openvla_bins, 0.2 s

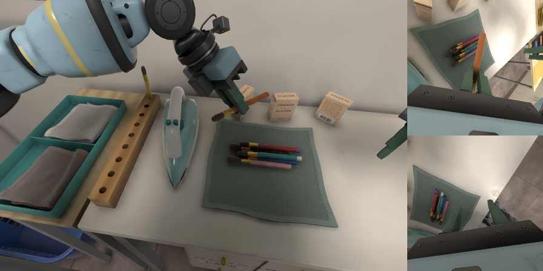R 327 49 315, 0 66 75, 49 65 -57, 56. L 72 -58 403, 59 60 54, 54 20 -81, 11. Base. Head 9 49. Camera 1280, 0 -66 -75

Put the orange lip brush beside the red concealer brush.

128 128 128 128 128 128 130 140 133 135 145 141 148 15 128 128 128 128 128
